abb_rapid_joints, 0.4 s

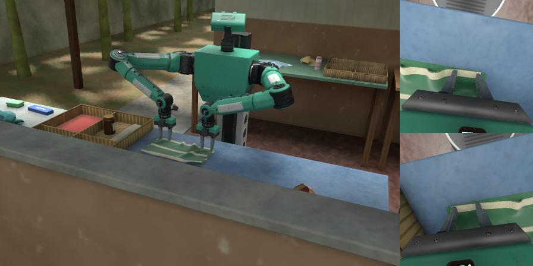R joints 101 44 -122 125 83 -65 81, 443 -188 15, 0 1 -100, 1 100 1, 42. L joints 93 26 -111 118 83 -71 92, 445 59 15, 0 0 -100, 1 100 0, 42. Torso joints 552. Base. Camera 2099 734 903, -84 -36 -41, -41 91 2
T_ROB_R: MoveAbsJ [101.4,44.2,-122.3,125.3,82.5,-65.3,80.8], vmax, fine, tool0;
T_ROB_R: g_MoveTo 42.1;
T_ROB_L: MoveAbsJ [93.4,26.3,-111.2,118.1,83.0,-70.9,91.7], vmax, fine, tool0;
T_ROB_L: g_MoveTo 42.3;
Set_torso [552.2];
Set_base [0.0,0.0,0.0];

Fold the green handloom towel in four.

T_ROB_R: MoveAbsJ [101.6,45.3,-122.7,125.5,82.2,-65.6,79.9], vmax, fine, tool0;
T_ROB_R: g_MoveTo 54.0;
T_ROB_L: MoveAbsJ [93.4,27.7,-111.5,118.7,82.8,-70.8,90.9], vmax, fine, tool0;
T_ROB_L: g_MoveTo 54.3;
Set_base [0.0,0.1,0.0];
